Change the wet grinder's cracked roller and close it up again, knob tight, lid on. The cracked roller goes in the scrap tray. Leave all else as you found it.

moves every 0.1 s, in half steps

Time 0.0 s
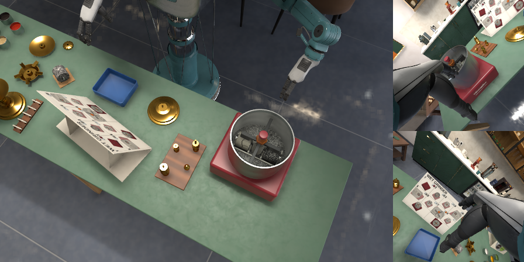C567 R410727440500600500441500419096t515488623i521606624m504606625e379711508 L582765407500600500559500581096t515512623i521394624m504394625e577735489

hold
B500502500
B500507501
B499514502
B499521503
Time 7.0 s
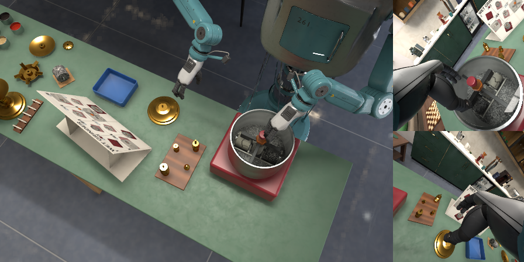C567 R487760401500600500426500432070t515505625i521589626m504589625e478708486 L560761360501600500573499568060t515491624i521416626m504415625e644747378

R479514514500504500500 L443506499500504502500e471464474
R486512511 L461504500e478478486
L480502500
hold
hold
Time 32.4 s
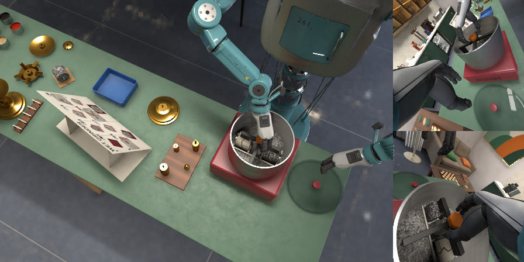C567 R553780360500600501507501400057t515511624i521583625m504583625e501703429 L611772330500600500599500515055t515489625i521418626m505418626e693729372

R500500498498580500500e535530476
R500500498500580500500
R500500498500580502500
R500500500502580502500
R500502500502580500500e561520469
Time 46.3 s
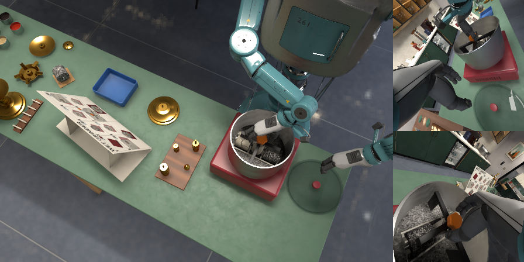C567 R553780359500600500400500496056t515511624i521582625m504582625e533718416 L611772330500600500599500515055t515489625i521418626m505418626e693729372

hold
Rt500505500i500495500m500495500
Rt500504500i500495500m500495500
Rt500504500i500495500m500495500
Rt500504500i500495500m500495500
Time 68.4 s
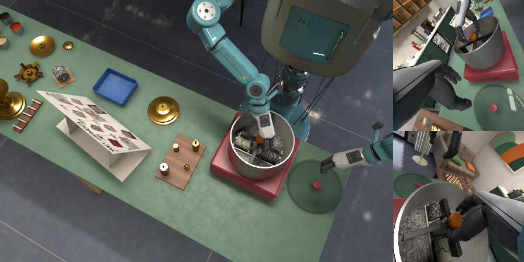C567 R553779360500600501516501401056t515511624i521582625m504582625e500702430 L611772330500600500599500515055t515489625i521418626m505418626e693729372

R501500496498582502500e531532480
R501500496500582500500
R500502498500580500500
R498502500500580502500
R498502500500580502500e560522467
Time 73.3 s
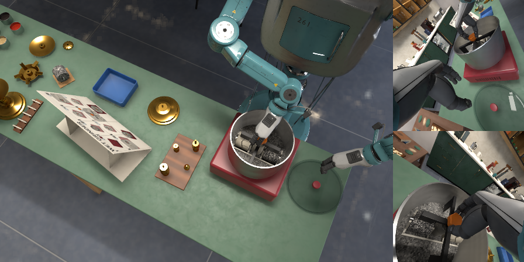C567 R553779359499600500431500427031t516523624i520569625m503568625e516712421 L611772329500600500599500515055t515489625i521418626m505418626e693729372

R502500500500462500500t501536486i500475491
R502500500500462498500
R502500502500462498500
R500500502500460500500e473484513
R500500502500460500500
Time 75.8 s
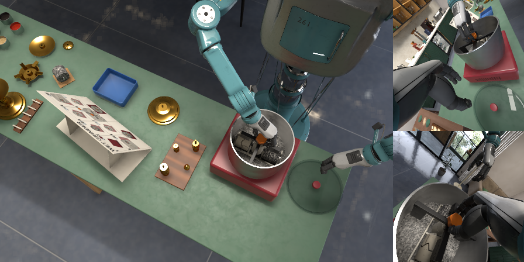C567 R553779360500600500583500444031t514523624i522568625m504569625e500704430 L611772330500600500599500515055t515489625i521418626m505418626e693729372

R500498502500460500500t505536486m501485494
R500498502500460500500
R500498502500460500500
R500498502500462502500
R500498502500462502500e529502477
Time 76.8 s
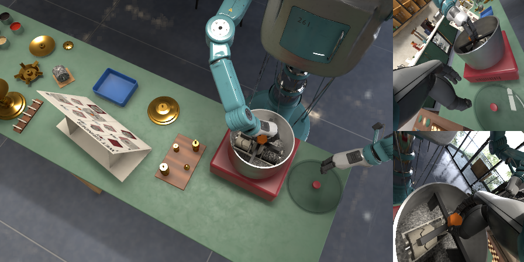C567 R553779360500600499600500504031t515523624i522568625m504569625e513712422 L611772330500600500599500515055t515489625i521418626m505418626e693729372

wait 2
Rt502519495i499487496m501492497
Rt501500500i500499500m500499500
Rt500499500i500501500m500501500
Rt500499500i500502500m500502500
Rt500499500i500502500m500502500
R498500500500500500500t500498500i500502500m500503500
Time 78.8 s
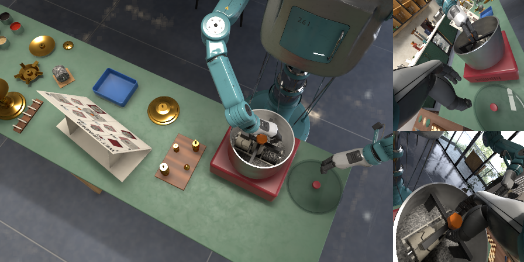C567 R553779360500600500599500485057t515511624i522582626m504582626e510711424 L611772330500600500599500515055t515489625i521418626m505418626e693729372

R500500500500564500500
R500500500500572500500
R502500500500572498500e466452518
R502498500500566498500
R502500498500560500500e505418487
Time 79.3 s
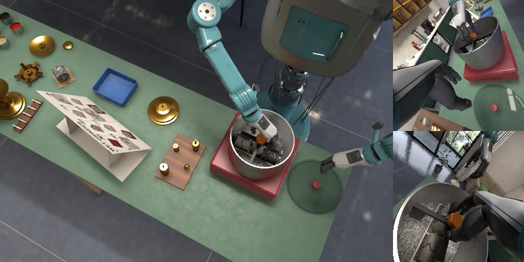C567 R553779360499600500573501432057t515511624i522582626m504582626e500701429 L611772330500600500599500515055t515489625i521418626m505418626e693729372

R502500500500552500500e516426483
R502500502500544498500e507460493
R502500502500544498500e490512508
R500500500500554500500e482552517
R499498496500568500500
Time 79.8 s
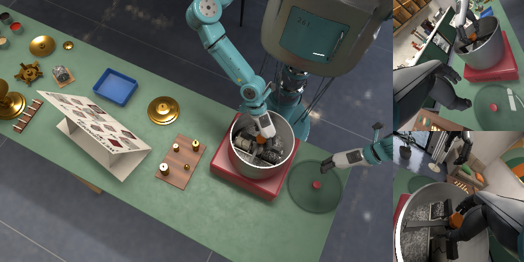C567 R554779361500600501536501407057t515511624i522582626m504582626e500696429 L611771330500600500599500515055t515489625i521418626m505418626e693729372

R499498494498578500500
R499500496498582500500
R501500496498582500500e531536480
R500502498500580502500
R502502498500580502500
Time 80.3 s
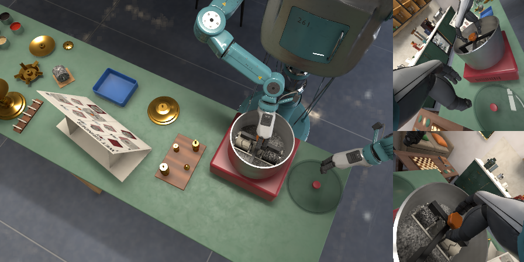C567 R553779360500600500466500406057t515511624i522582626m504582626e505707427 L611772330500600500599500515055t515489625i521418626m505418626e693729372

R500500498500580500500e556520466
R498502500500580500500
R498502500502580502500
R500502500502580502500
R500502498502578500500
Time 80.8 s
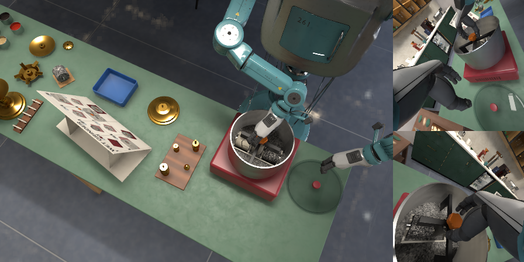C567 R553779359500600500413500451057t515511624i522582626m504582626e520714419 L611772330500600500599500515055t515489625i521418626m505418626e693729372

R500502500500572500500e561516479
R500502502500562500500
R502500502500546502500
R502500500500534502500
R500500500500520500500
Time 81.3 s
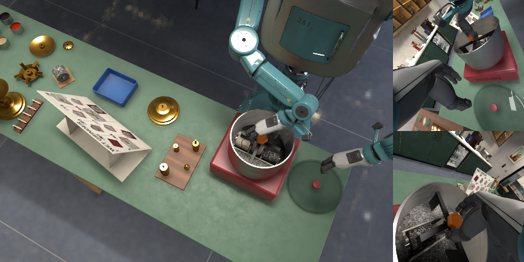C567 R553779359500600500400500495057t515511624i522582626m504582626e532717415 L611772330500600500599500515055t515489625i521418626m505418626e693729372

hold
hold
Rt501505500i500496500m500495500
Rt501506500i500495500m500494500
Ri500495500m500494500
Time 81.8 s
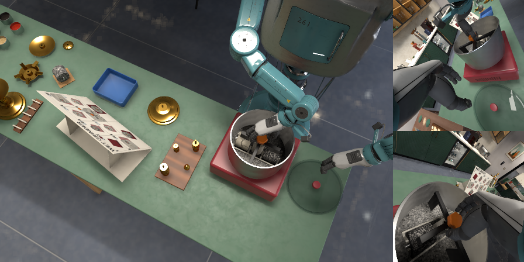C567 R553779359500600500400500496048t515515624i522578626m504578626e533717415 L611772330500600500599500515055t515489625i521418626m505418626e693729372

Rt500505500i500495500m500494500
Rt500504500i500495500m500494500
Rt500504500i500494500m500494500
Rt500504500i500494500m500494500
Rt500504500i500494500m500494500
Rt500502499i499498499m500498499
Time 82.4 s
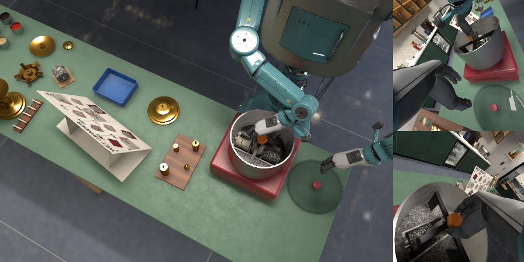C567 R553779359500600500400500496035t515520625i522570626m504569626e533717415 L611772330500600500599500515055t515489625i521418626m505418626e693729372

Rt501517496i499490497m501494497
Rt502530490i499482494m501490495
Rt503537487i499477492m501487495
Rt502531490i499480494m500488496
Rt501524493i499484496m500490497
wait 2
R500500500500496500500
R500500500500490500500
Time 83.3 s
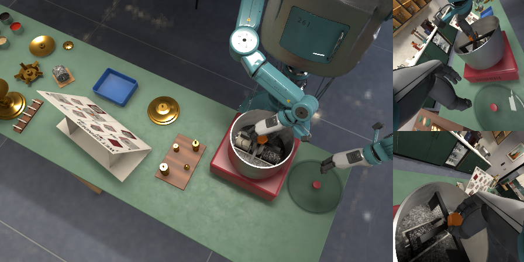C567 R553779359500600500400500494032t516523624i521570625m503569625e532717415 L611772330500600500599500515055t515489625i521418626m505418626e693729372

R500500500500482500500
R500500500500476500500
R500500500500468500500
R500500500500464500500
R500500500500462500500e468484506
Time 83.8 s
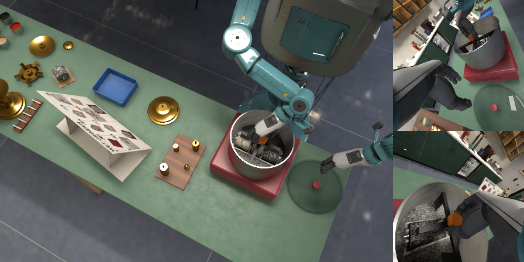C567 R553779359500600500405500469032t516523624i521570625m503569625e527716417 L611772330500600500599500515055t515489625i521418626m505418626e693729372

R500498500500462500500
R502498500500460500500
R502500500500460500500
R502500500500462500500
R500498500500462500500
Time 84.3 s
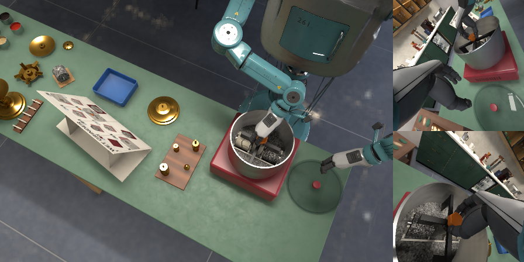C567 R553779359500600500422499438032t516523624i521570625m503569625e519713419 L611772330500600500599500515055t515489625i521418626m505418626e693729372

R502498500502462500500
R502500500500462500500
R502498502500460498500e469484514
R502498502500460498500
R502498500500462500500t500526492i500482494
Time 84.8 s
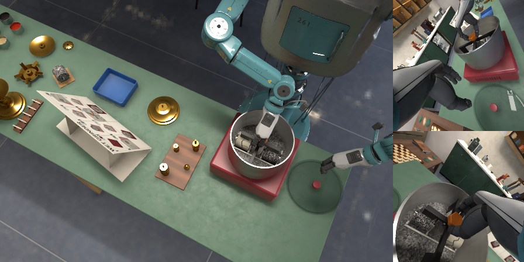C567 R553779359500600500448500415032t516523624i521570625m503569626e511710423 L611772330500600500599500515055t515489625i521418626m505418626e693729372

R502498500500462500500t501529490i499480493m501488495
R502498500500462500500t501528491i499481494m501489496
R502498502500462498500t501526492i499483495e475480513
R502496502500460498500t501524493i500484495m501490496
R502496502500460500500t502526492i499483495
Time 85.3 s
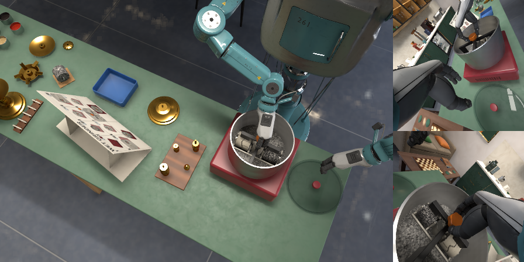C567 R553779360500600500480500402032t514523624i522569625m503570625e505707427 L611772330500600500599500515055t515489625i521418626m505418626e693729372

R502496502500462500500t502529491i499481494m501488496
R502496502500462500500t503533488i499478493m501487495
R500496502500462500500t503534487i499477492m501486495
R500496502500462500500
R502496502500460498500t504534488
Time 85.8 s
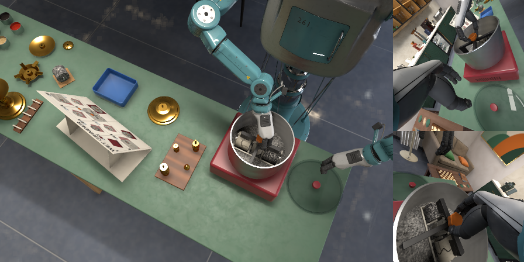C567 R553779360500600500514500401031t514524624i522569625m504570626e500704430 L611772330500600500599500515055t515489625i521418626m505418626e693729372

R502496502500460500500e494472501
R502496502500462500500
R502496502502462500500
R502496502502462498500
R502496502500462500500
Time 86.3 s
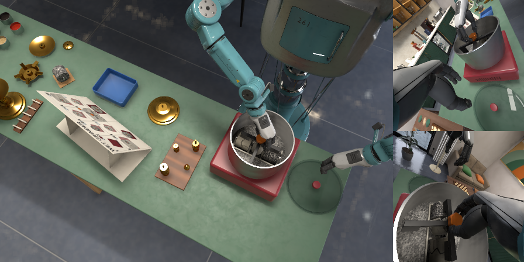C567 R553779360500600500547500412031t514523624i522569625m504570626e500697429 L611772329500600500599500515055t515489625i521418626m505418626e693729372

R502496502500462500500
R502494500500462500500
R500494500500462500500
R500494500500460500500
R502494502500460500500t505534487
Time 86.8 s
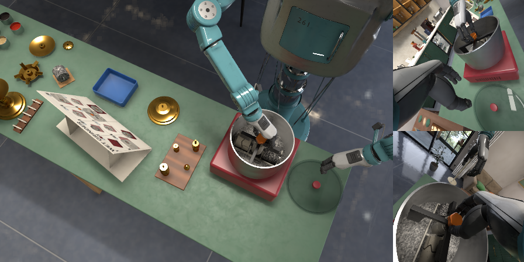C567 R553779360500600500574500433031t514523624i522569625m504570626e500699429 L611772330500600500599500515055t515489625i521418626m505418626e693729372

R502496502500460500500
R500496500500460500500
R500496502500460500500e516522491
R500496502500460500500
R502496502500460500500
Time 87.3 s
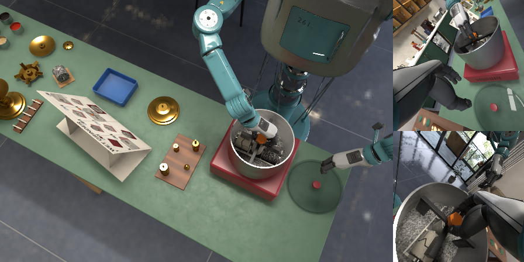C567 R553779360500600500593500463031t515523624i522569625m504569626e503707428 L611772329500600500599500515055t515489625i521418626m505418626e693729372

R502494502500460500500
R502494502500460502500
R502494502500462502500
R500494502500464500500
R500494502500468500500
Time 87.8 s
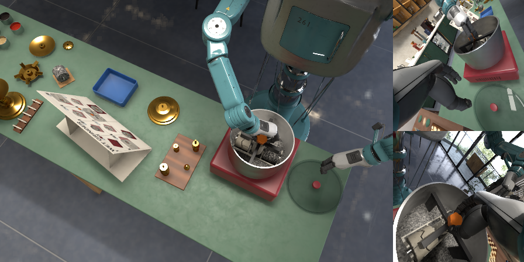C567 R553779360501600500600499496031t515523624i522569625m504569626e511711424 L611772329500600500599500515055t515489625i521418626m505418626e693729372

R502494502500476500500
hold
R502494502500496502500
hold
hold
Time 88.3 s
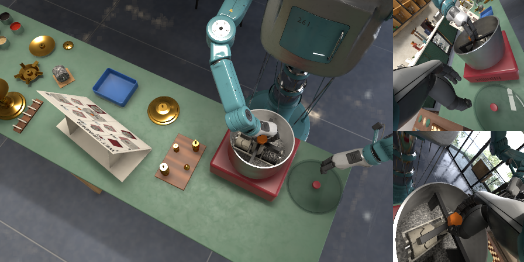C567 R553779360500600500600500504031t515523624i522569625m504569626e514712422 L611772329500600500599500515055t515489625i521418626m505418626e693729372

Rt502518496i499488497m500493498
Rt500501500i500500501m500499500
Rt500499500i500501500m500501500
Rt500499500i500502500m500502500
Rt500499499i500502499m500502499
Ri500503500m500503500
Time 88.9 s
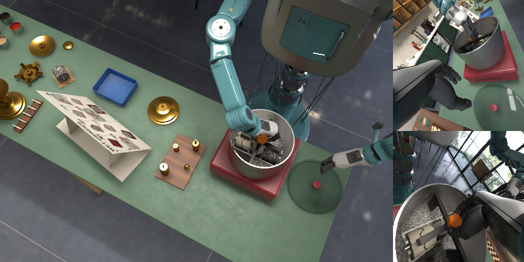C567 R553778360500600500600500504038t515519624i522571625m503572625e514711422 L611772330500600500599500515055t515489625i521418626m505418626e693729372

Rt500493500i500508500m500508500
Rt500489500i500511500m500510500
Rt500492500i500508500
Rt500497500m501504500
hold
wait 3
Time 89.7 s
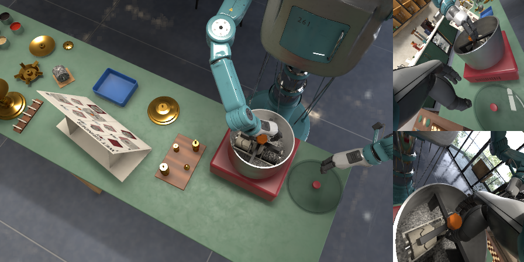C567 R553778360500600500600500504056t515511624i522582625m504582626e514711422 L611772330500600500599500515055t515489625i521418626m505418626e693729372

R500500500500510500500
R500500500500522500500
R500500500500536500500e463488521
R500500500500548498500
R500500500500564498500
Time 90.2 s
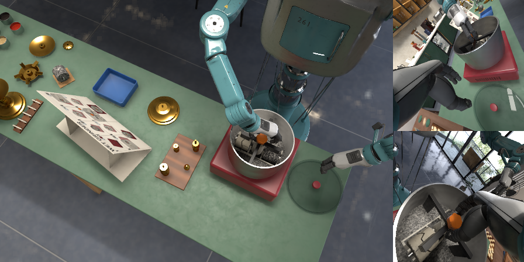C567 R553778360500600500598500480056t515511624i522582625m504582626e507709426 L611772330500600500599500515055t515489625i521418626m505418626e693729372

R500500500500572500500e454464528
R502500500500570500500
R502500498500566500500e488430500
R502500498498558498500
R502498500498548498500
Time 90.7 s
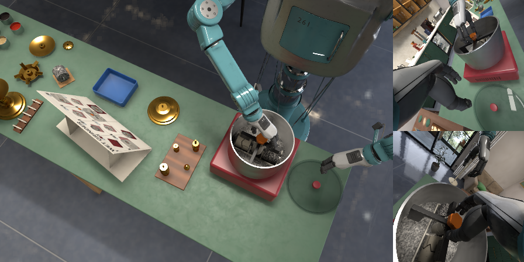C567 R553779360499600500570500429056t515511624i522582625m504582626e501695428 L611772330500600500599500515055t515489625i521418626m505418626e693729372

R502500502500542498500e520448483
R502500500502538498500e502490498
R502500500502544500500e480534517
R498500500500560500500
R499500496498574500500
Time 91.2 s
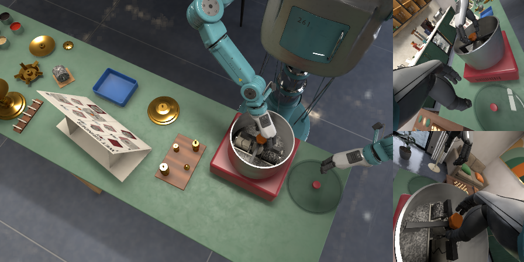C567 R554779361500600501536501407056t515511624i522582625m504582626e501695429 L611772330500600500599500515055t515489625i521418626m505418626e693729372

R499498494498580500500
R501498494498580502500
R501500496500580502500e535530476
R500502498500580500500
R500502498500580500500e551522467
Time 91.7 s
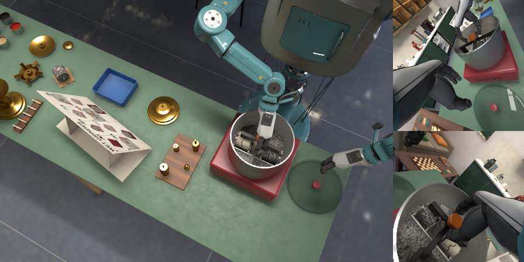C567 R554778359500600500466500406056t515511624i522582625m504582626e506706425 L611772330500600500599500515055t515489625i521418626m505418626e693729372

R500504500500580500500
R500502500500580502500
R498502500502580502500e563522472
R498500500502580500500
R500500500500576500500
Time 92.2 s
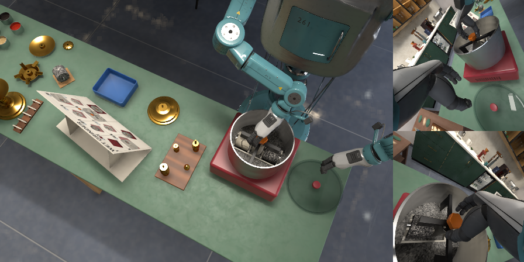C567 R553779359500600500413500451056t515511624i522582625m504582626e521712418 L611772330500600500599500515055t515489625i521418626m505418626e693729372

R502502500500566500500e558532487
R500500500500554502500
R498500500502540502500
R498500500500526500500
R500502500500514500500
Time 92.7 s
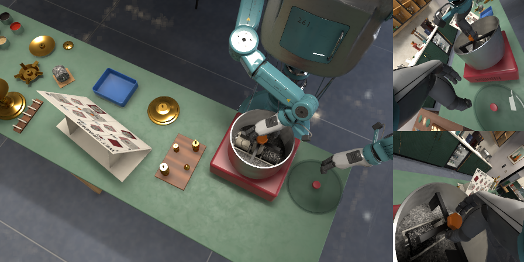C567 R553779359500600500400500494056t515511624i522582625m504582626e532717415 L611772330500600500599500515055t515489625i521418626m505418626e693729372

hold
hold
Rt500503500i499499500m500498500
Rt500506500i499495500m500495500
Rt500506500m500495500
Rt500505500i500495500m500494500
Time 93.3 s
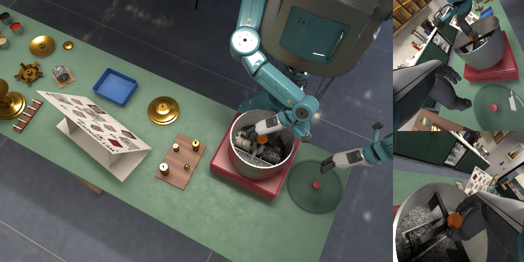C567 R553779359500600500400500496048t515515624i521578625m504578626e533717415 L611772330500600500599500515055t515489625i521418626m505418626e693729372

Rt500504500i500495500m500494500
Rt500504500i500495500m500494500
Rt500504500i500495500m500494500
Rt500504500i500495500m500494500
Rt500504500i500495500m500499499
Rt500501500i500499500m500498499
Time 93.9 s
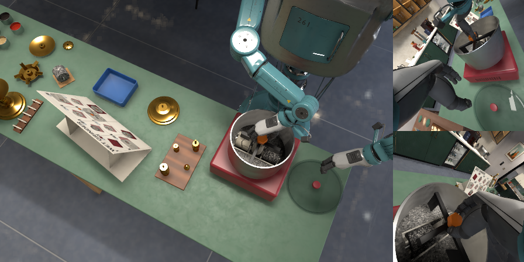C567 R553779359500600500400500496035t515520625i521570626m504570626e533717415 L611772330500600500599500515055t515489625i521418626m505418626e693729372

Rt501516497i500490498m500493498
Rt502527492i500483495m500489497
hold
Rt502527492i499482495m500488496
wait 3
R500500502500494500500
R500500502500488500500
R502500500500482500500
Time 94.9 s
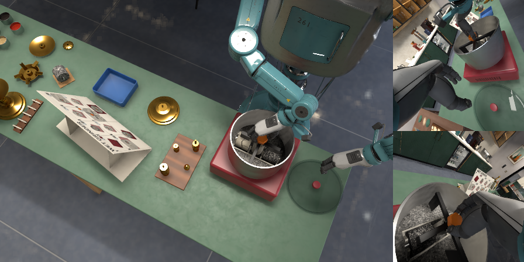C567 R553779359500600500400500490032t516522624i521569626m504569626e532717415 L611772330500600500599500515055t515489625i521418626m505418626e693729372

R502500500500476500500
R502498500500470500500t500527492
R502498500500464500500t501530490i499480493m501488496
R502498502500462498500t500528491i499481494
R502498502500462498500t500527491i499482494m501489496
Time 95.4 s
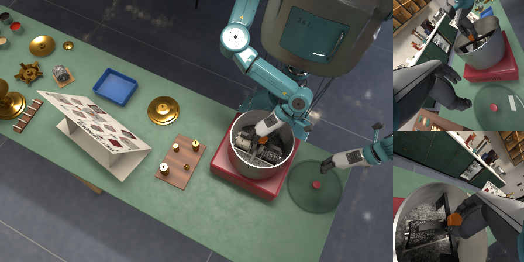C567 R553779359500600500407500462032t516523624i521569626m504569626e525716417 L611772330500600500599500515055t515489625i521418626m505418626e693729372

R502498502500462500500t500530490i500480493m500488496
R502498502500460500500t501533488i500478492m500486495
R502498502500460500500t501536486i499475491m501485494
R502498500500460500500i498476491e469482510
R502498500500462500500
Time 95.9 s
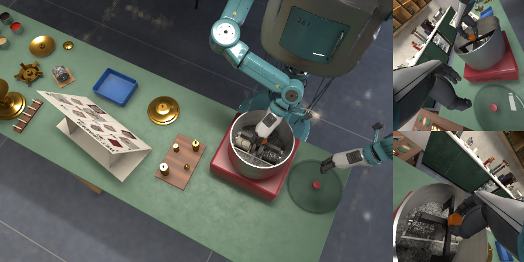C567 R553779359499600500426500432031t516523624i521569625m505569626e517713420 L611772330500600500599500515055t515489625i521418626m505418626e693729372

R502496502500462500500
R502498502500462498500
R502498502500460498500
R502498502500460500500
R500498502500462500500e473482513
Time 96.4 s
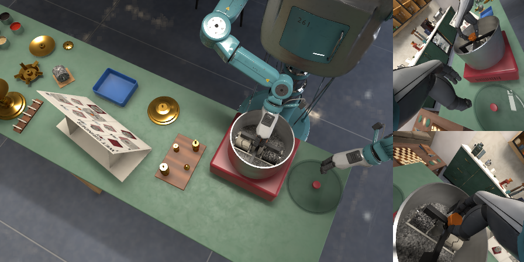C567 R553779359500600500454500411031t516523624i520569625m505569626e509711424 L611772330500600500599500515055t515489625i521418626m505418626e693729372

R502496502500462500500
R502496502500460500500
R502496502500460500500
R502496502500462498500
R500496502500462498500
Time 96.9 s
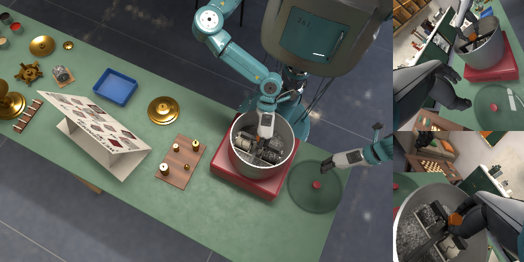C567 R554779360500600500487500401031t515523624i520569625m505569626e503707428 L611772329500600500599500515055t515489625i521418626m505418626e693729372

R500496502500462500500
R502496502500460500500e486476507
R502496502500460500500
R500496502500462498500
R500496502500462498500
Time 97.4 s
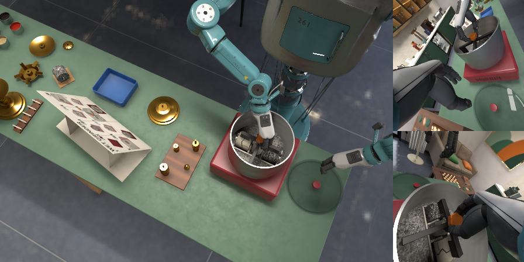C567 R554779360500600500521500402031t515523624i520569625m505570626e500703431 L611772329500600500599500515055t515489625i521418626m505418626e693729372

R500496502502462500500
R500496502502460500500
R500496502500460500500
R500496502500462500500
R500496502500462500500
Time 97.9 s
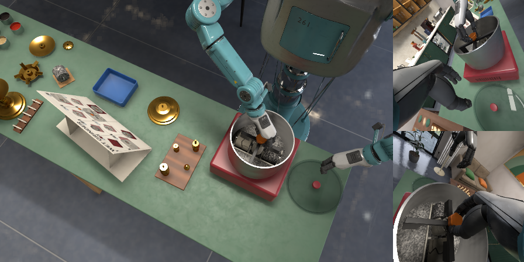C567 R553779360500600500554500416031t514523624i520569625m505570626e500697430 L611772330500600500599500515055t515489625i521418626m505418626e693729372

R500496502500462500500
R500494500500462500500
R500494500500462500500e500528502
R500494500500460500500
R500494500500460500500
